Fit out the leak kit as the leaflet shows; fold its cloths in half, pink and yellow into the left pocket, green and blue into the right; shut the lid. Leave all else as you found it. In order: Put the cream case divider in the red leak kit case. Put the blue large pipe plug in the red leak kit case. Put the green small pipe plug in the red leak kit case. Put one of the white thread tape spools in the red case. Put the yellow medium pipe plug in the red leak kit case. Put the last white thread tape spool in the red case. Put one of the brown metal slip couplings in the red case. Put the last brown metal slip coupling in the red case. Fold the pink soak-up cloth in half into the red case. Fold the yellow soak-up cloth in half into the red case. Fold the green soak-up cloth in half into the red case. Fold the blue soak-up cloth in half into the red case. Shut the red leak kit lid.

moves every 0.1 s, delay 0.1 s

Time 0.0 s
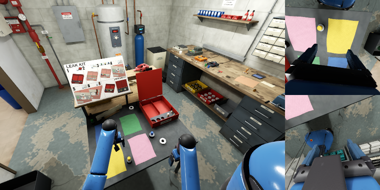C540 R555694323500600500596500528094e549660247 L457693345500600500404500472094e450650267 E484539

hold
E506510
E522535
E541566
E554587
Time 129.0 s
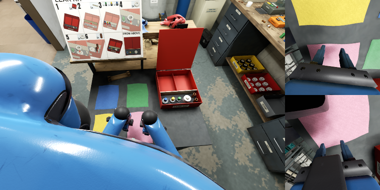C560 R510695294500600499519501598051e550653228 L476695300500600500519500598047e438643230 E526560

R505504511500494500500 L509504502500494500500
R506508516500492500500 L513509503500490500500
R507513518501489500500 L515513503500488500500
R505518514501488500500 L512516502500489500500
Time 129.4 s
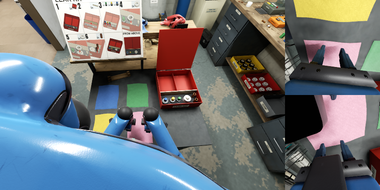C560 R512697300500600499509501600051e549652231 L480698301499600500507500600047e437645234 E526560

R502520509500489500500 L508517501500491500500
R500517504 L504514500500495500500
R499512501 L501510500
R499506499
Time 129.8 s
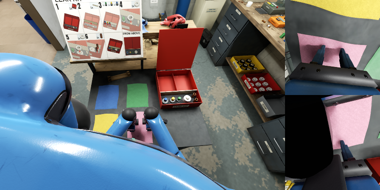C560 R513705303500600499497501600051e548652233 L483705302499600500497500600047e436646237 E526560

R500502500 L500501500
hold
hold
L500500500
R500501499 L500501500
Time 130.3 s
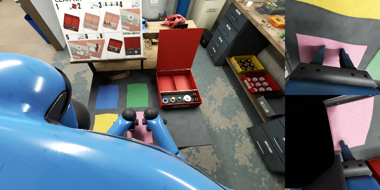C560 R513706303500600500497500600051e548652233 L483706302499600500497500600047e437646238 E526560

R500502499 L500502500
R500502500 L500502500
R500503500 L500502500
L500502500
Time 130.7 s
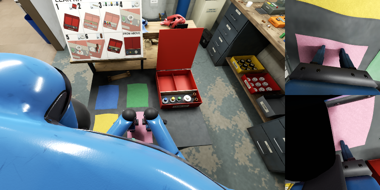C560 R513707303500600500497500600051e548652233 L483707302499600500497500600047e437646238 E526560

R500503500500499500492 L500503500500500500496
hold
hold
R500502500
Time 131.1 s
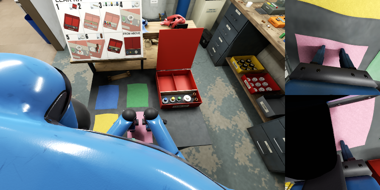C560 R513707303501600500496500600045e548652233 L484707302499600500497500600047e437646238 E526560

hold
L500502500
R500503500
hold
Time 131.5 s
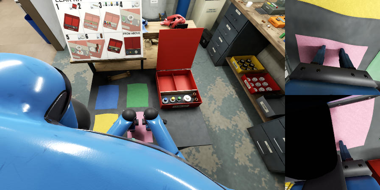C560 R513707303501600500496500600043e548652233 L484707302499600500497500600044e437646238 E526560

R500502500500500501492 L500502500500500500492
hold
hold
R500503500 L500503500
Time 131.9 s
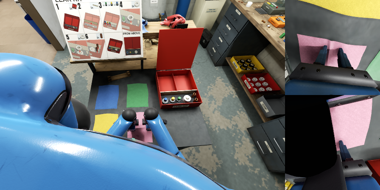C560 R513707303500600500496500600043e548652233 L484707302499600500497500600036e437646238 E526560

hold
L500502500
R500502500500500500493 L500502500499500500492
hold
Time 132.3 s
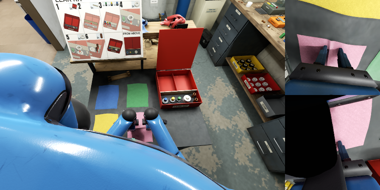C560 R513707303500600500496500600030e549652233 L484707302499600500497500600036e437646238 E526560

hold
R500503500 L500503500500500500504
hold
hold
R500502501500500500492 L500502500500500500493
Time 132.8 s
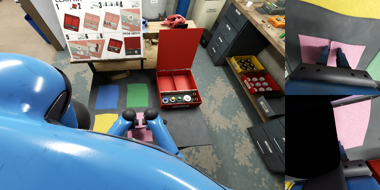C560 R513707303500600500496500600029e549652233 L484707302499600500497500600029e437646238 E526560

hold
R500503500
hold
L500503500
R501502501
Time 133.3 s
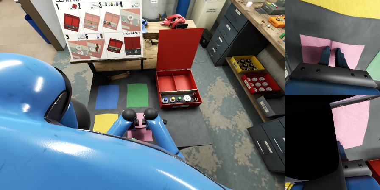C560 R513707303500600500496500600022e548652233 L484707302499600500497500600022e437646238 E526560

R501502501500500500493 L500503500499500500492
R500503501 L500502500
R500503500500500500493 L500502500500500500494
hold
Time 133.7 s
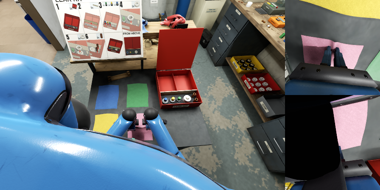C560 R513707303501600500496500600016e548652233 L484707302499600500497500600014e437646238 E526560

R500502500500500500495 L499503500500500500495
R500503500500500500495
R501503500
R501503500
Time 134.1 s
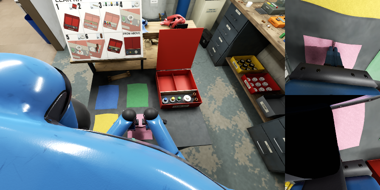C560 R512707303500600500496500600005e548652233 L484707302500600501497499600003e437646238 E526560

L499502500
hold
hold
L499503499
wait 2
R502496500500501500500 L500496500
R503489501 L502489500
R503484501501502500500 L504483502501501500500
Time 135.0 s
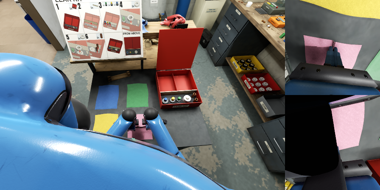C560 R513706303500600500496500600004e549652232 L484706302500600500497500600003e437646238 E526560

R504480501502502500500 L504481503501502500500
R505479502502503500500 L505479504502503500500
R506478503503504500500 L506478507503504501500
R507477505504506501500 L507478510505506501500
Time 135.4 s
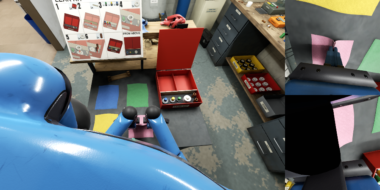C560 R514698304500600503500497600003e549652232 L486698303500600502499498600003e437646239 E526560

R509477506505507502500 L509477513506507501500
R511478506507509502500 L511478515506509501500
R513479505507511501500 L513479518507511500500
R512480505506512500500 L513480519507513500500
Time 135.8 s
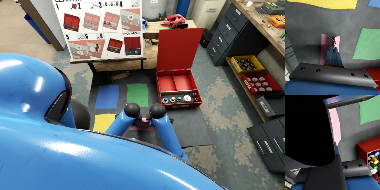C560 R518687306498599511511489599003e550653230 L490688309499599511511489599003e438648245 E526560

R511482507506514500500 L513481520506514501500
R511486508506515500500 L513485522506515501500
R510489508505515500500 L513489521505514500500
R506494505503509500500 L508494513503509500500
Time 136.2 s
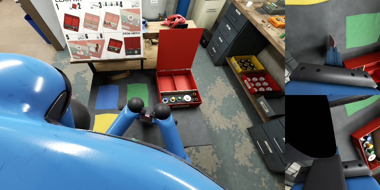C560 R523680309500598521531480593003e551653229 L496680318502598520531480593003e444651251 E526560

hold
hold
hold
hold
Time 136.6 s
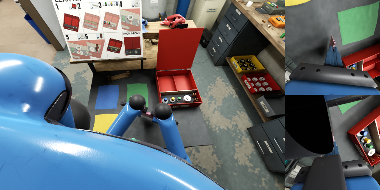C560 R524678310502597523538478590003e551653229 L498678321504597522538478590003e446651253 E526560

L500500500
hold
hold
hold
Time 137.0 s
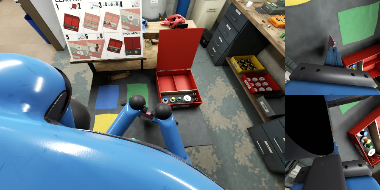C560 R524678310502597523538478590003e551653229 L498678321504597522538478590003e446651253 E526560

hold
hold
hold
hold
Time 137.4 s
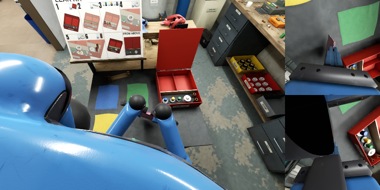C560 R525678310502597523538478590003e551653229 L498678321504597522538478590003e446651253 E526560

hold
hold
hold
hold
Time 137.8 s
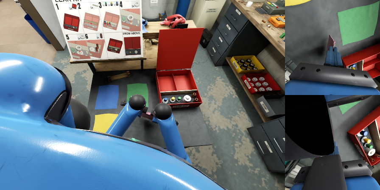C560 R524678310502597523538478590003e551653229 L498678321504597522538478590003e446651253 E526560

hold
hold
hold
B502498503
B508491515
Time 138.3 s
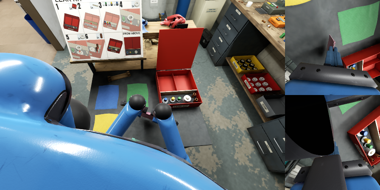C560 R524678310502597523538478590003e551653229 L498678321504597522538478590003e446651253 E526560

B517481533
R503501501500501500500 B524472548
R505501501 B528467554
B528468553
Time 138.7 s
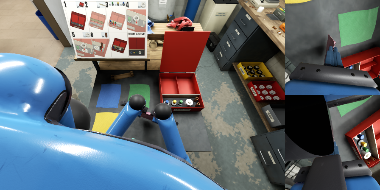C560 R525678310503597523538477590003e553653229 L499678321505597522538478590003e447651254 E526560

B523475544
B514485528
hold
hold
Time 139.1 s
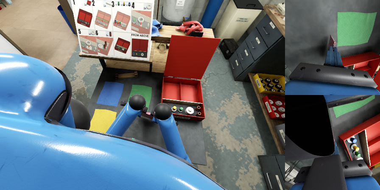C561 R523678310502597523539478589003e548653228 L497678321503597522539478590003e443651253 E526560

hold
hold
hold
hold
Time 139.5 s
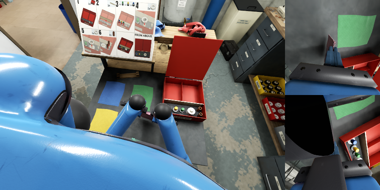C560 R525678310503597523539478589003e552653229 L498678321504597522538478590003e447651254 E526560

hold
hold
hold
hold
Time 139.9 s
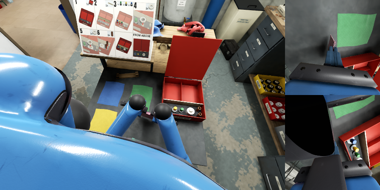C561 R524678310502597523539478589003e551653229 L498678321504597522538478590003e446651253 E526560

hold
hold
hold
hold
